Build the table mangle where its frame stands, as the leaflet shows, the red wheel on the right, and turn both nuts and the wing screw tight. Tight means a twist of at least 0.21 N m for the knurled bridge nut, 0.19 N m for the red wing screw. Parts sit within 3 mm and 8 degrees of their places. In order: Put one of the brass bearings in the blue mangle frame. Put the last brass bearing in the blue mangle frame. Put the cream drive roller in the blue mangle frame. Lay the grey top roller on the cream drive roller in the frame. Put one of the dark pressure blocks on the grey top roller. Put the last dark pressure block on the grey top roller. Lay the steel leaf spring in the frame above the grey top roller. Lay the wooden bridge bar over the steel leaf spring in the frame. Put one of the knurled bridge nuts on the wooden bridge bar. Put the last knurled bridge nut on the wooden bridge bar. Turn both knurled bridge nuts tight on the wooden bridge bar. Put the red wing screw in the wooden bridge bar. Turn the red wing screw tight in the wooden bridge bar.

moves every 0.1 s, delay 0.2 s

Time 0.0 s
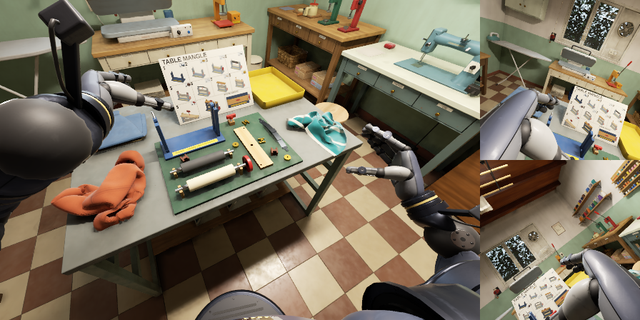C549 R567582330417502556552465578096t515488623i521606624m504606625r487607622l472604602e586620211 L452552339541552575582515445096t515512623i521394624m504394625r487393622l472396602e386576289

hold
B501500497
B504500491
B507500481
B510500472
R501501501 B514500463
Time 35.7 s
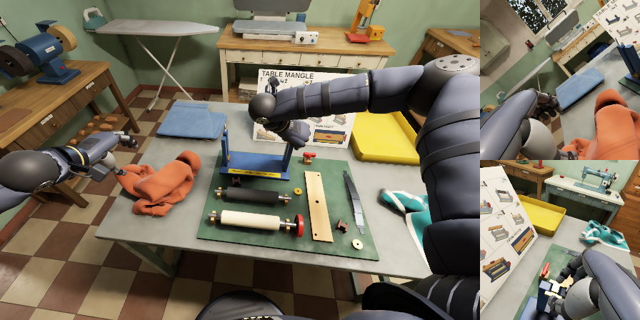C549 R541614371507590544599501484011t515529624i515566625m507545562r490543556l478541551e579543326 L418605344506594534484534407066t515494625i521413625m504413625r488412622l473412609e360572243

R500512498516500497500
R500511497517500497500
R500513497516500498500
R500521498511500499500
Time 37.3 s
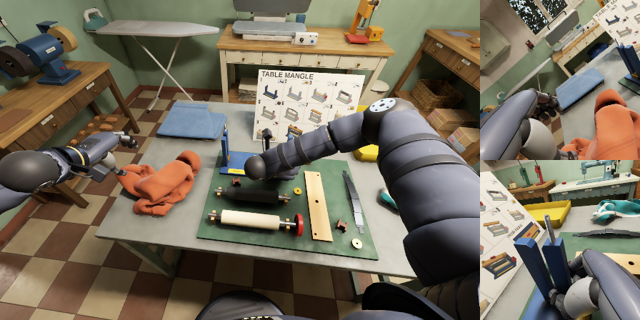C549 R541640372512569572599500484000t518536622i518554622m507545562r490543556l478541551e570563330 L418605344506594534485534407066t515494625i521413625m504413625r488412622l473412609e360572243

Rt498491501i497514503m500499505r500500503l500500503
Rt498490502i497519505r500499504l500499503
Rt497492502i496522505m500499511r500498507l501498506
Rt498495501i495524504r500499504l500499504
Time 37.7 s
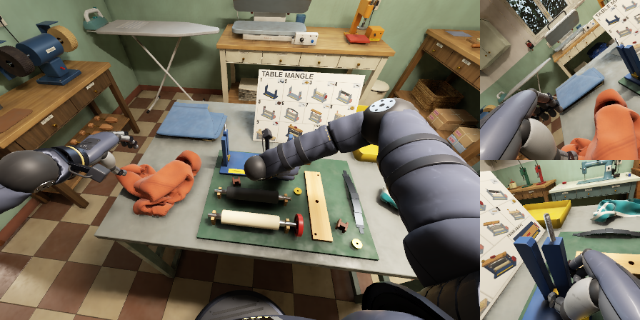C549 R541640372512569572599500484007t517529623i518557622m507544565r490542558l478541553e570563330 L418605344506594534485534407066t515494625i521413625m504413625r488412622l473412609e361572244

Ri494520503m499501511r500501504
Ri499500500m499501504r500500502l500500502
R500498501t500496500m499501505r500500502
R500498499i502493499
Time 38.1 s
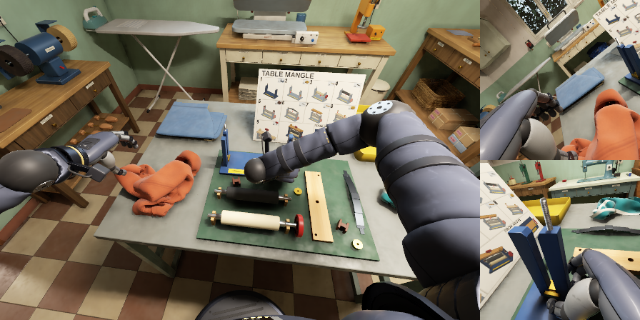C549 R541643370511571570599500484022t515524624i514579626m506543574r490542564l478540558e570564329 L418604344506594534484534407066t515494625i521413625m504413625r488412622l473412609e360572243

R500497497r500499501l500500501
R501497497r500499501
Rm500500499
Rr500500501l501499501
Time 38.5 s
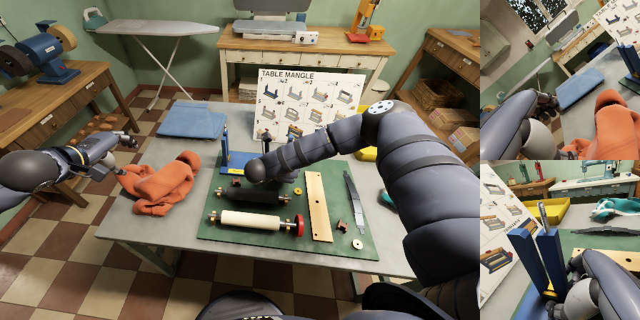C549 R541643369511571570599500484023t515521624i515574625m506544576r490541565l478540559e570563328 L418605344506594534484534407066t515494625i521413625m504413625r488412622l473412609e360572242

Rm501500498r500500501
R500500499 L501500500
R499498495 L505499499
R499494489 L510497497
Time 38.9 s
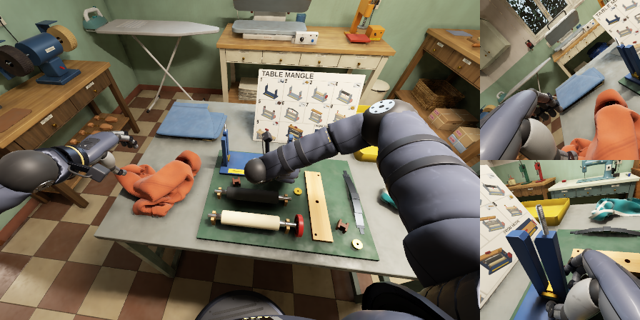C549 R541642369511571570599500484023t515521624i515574625m506544574r490540566l479539560e571563328 L418605344506594534485534407066t515494625i521413625m504413625r488412622l473412609e360572243

R500488483499499500500 L522498494
R504482479497498500500 L534501492
R514478480495496500500e522478495 L544506492
R527477483493495499500 L550510492500499500500
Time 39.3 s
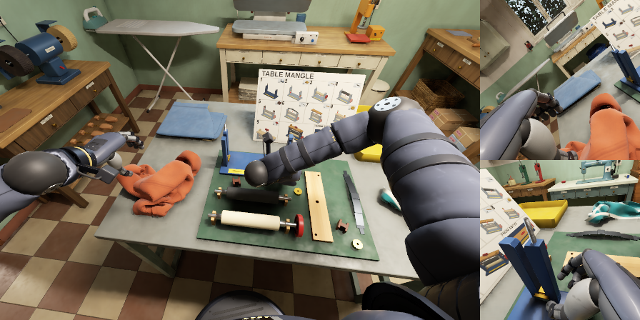C549 R541637362510572569599500486023t515521624i515574625m507544574r490540566l479539560e574560328 L427604342506594534484534407066t515494625i521413625m504413625r488412622l473412609e362576247

R538477487490493499500 L552513492
R546477490489492499500 L552514492e528528537
R550479492489492498500 L552514489499500500500
R550480493490492498500e557485456 L551514487
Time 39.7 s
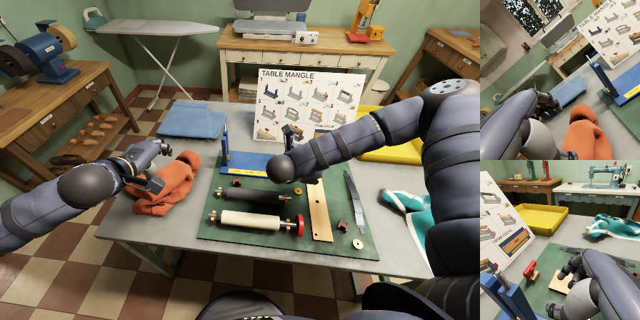C549 R559626354503582557600497498023t515520624i515574625m507544574r490540566l479539560e593548319 L452610337505594534486534407066t515494625i521413625m504413625r488412622l473412609e372589262

R549481493490493497500e560504447 L550515484
R549482493490493497500e555515441 L549515482500499501500
R550484493490492497500e545516439 L548515479
R548486494491493496500e535518443 L546515476
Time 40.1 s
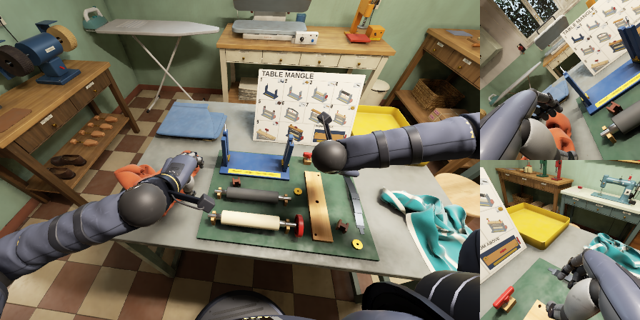C549 R581618351500590544599495511023t515520624i515574625m507544574r490540566l479539560e618548296 L474617330505594533486534407066t515494625i521413625m504413625r488412622l473412609e389602275

R541492494492494496500 L545515474499500500500
R532497496493495497500 L544514474
R520500498496497498500 L543516474499499500500e546519505
R510502499498499498500 L541518476e543516502
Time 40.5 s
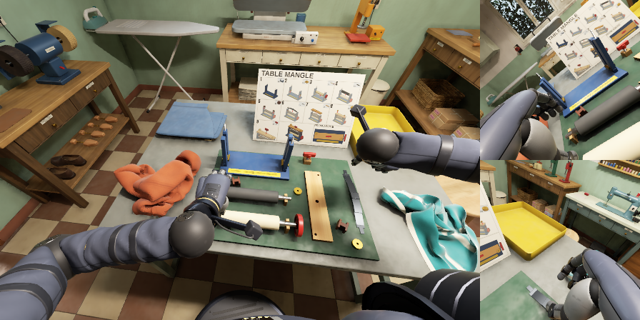C549 R596615348500594534598493519023t515520624i515574625m507544574r490540566l479539560e629554275 L492622320505594533486533407066t515494625i521413625m504413625r488412622l473412609e409613281

R504502499 L535520483e534513498
L526520489e524511496
R499500500 L516515495e513507496
L508510498e505504497
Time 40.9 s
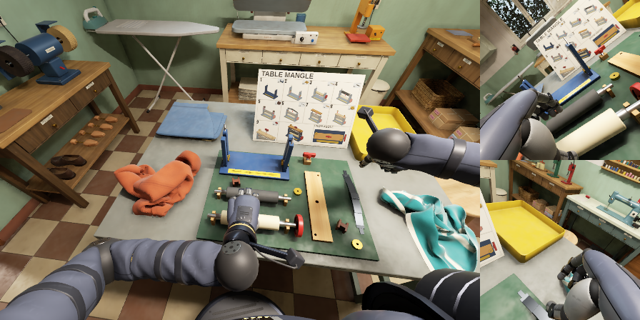C549 R599616347502595532597491521023t515520624i515574625m507544574r490540566l479539560e630555273 L507631311504595532487533406066t515494625i521413625m504413625r488412622l473412609e425619281

L503505500e501501499
L500502500
hold
hold
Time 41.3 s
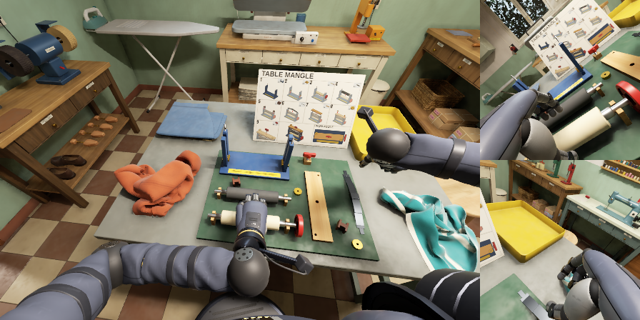C549 R599616348502595532598491520023t515520624i515574625m507544574r490540566l479539560e630555273 L509634311504595532487532406066t515494625i521413625m504413625r488412622l473412609e427620280

L500503501
L500507502
L499511504
L500514505500500499500
L500515505
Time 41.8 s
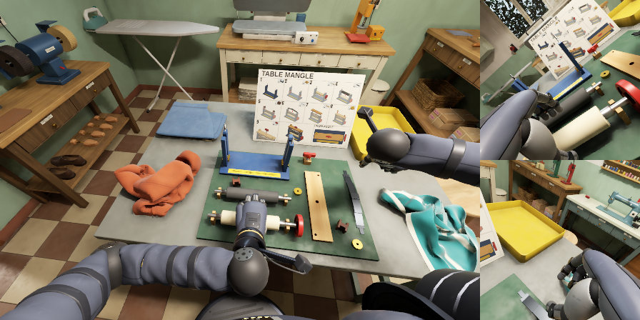C549 R599616348502595532598491520023t515520624i515574625m507544574r490540566l479539560e630555273 L509636312504595532487532406066t515494625i521413625m504413625r488412622l473412609e425620279

L500515505
L501512504
L500508502
L500504501e499498502
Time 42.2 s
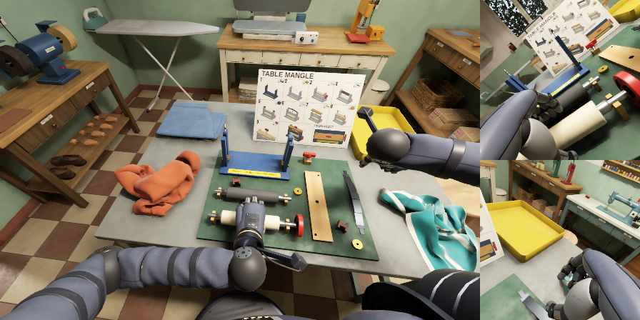C549 R599616348502595532598491520023t515520624i515574625m507544574r490540566l479539560e630555273 L510643314505595532487532406066t515494625i521413625m504413625r488412622l473412609e424621277

hold
hold
Lt500496500i500504500m500504500r500504500l500502500
Lt500495500i500505500m500505500r500505500
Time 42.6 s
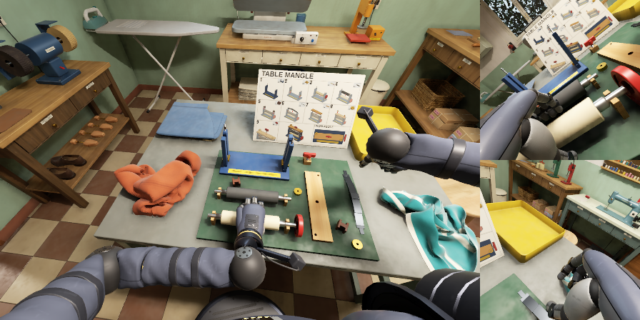C549 R599616348502595532598491520023t515520624i515574625m507544574r490540566l479539560e630555273 L510644314505595532487532406066t515494625i521413625m504413625r488412622l473412609e424621277

Li500505500m500505500r500505500
Lt500496500i500505500m500505500r500505500
Lt500496500i500505500m500505500r500505500l499497498
Lt500496500i500505500m500505500r500505500l499497498
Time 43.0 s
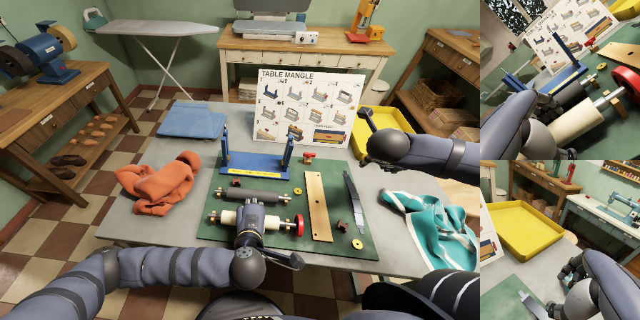C549 R599616348502595532598491520023t515520624i515574625m507544574r490540566l479539560e630555273 L510644315505595532487532406057t515489625i521418625m504418625r488417622l474417611e424621278

Lt500496500i500505500m500505500r500505500l499492498
Lt500496500i500505500m500505500r500505500
Lt500496500i500505500m500505500r500505500l499493498
Lt500496500i500505500m500505500r500505500
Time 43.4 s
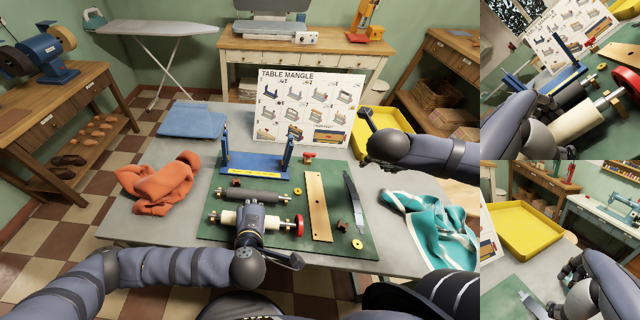C549 R599616348502595532598491520023t515520624i515574625m507544574r490540566l479539560e630555273 L510644315505595532487532406045t515484625i521425625m504425625r488424622l473412610e424621278

Lt500496500i500505500m500505500r500505500
Lt499500500i500502500m500502500r500505500
Lt501484497i500508498m500504499r500502500l500501500
Lt503466490i500516495m500508497r500504499
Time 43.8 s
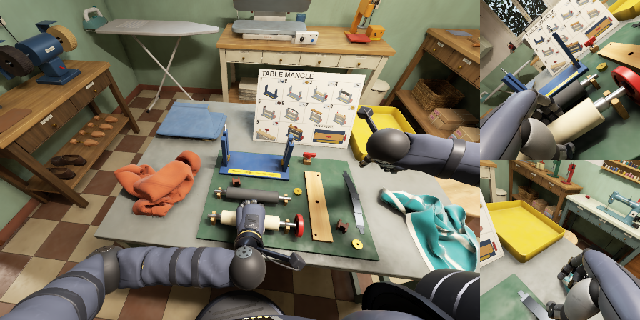C549 R599616348502595532598491520023t515520624i515574625m507544574r490540566l479539560e630554273 L510644315505595532487533406039t515483625i521429626m504428626r488429622l473410609e424621277

Lt505454481i499523492m500512495r500507498l500502501
hold
Lt505456481i499525492m500514495
hold
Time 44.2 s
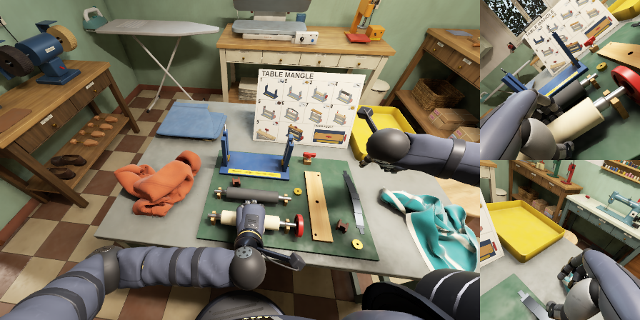C549 R599616348502595532598491520023t515520624i515574625m507544574r490540566l479539560e630555273 L510644314505595532487532406035t515479624i520429625m504429625r487429622l473413610e424621277

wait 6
L500494500
L500489501
L501479505
L501470511
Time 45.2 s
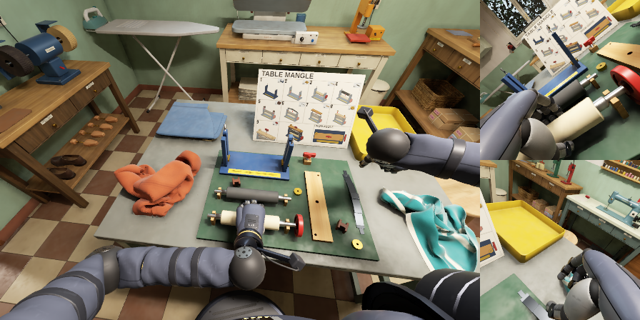C549 R599616348502595532598491520023t515520624i515574625m507544574r490540566l479539560e630554273 L509643314505595532487532406035t515480624i521430625m503429625r487429622l473412610e424620278

L502464521e509486519
L504462529e510482523
L505461536500500501500t502455481m501512496e511480524
L505463539e511479523
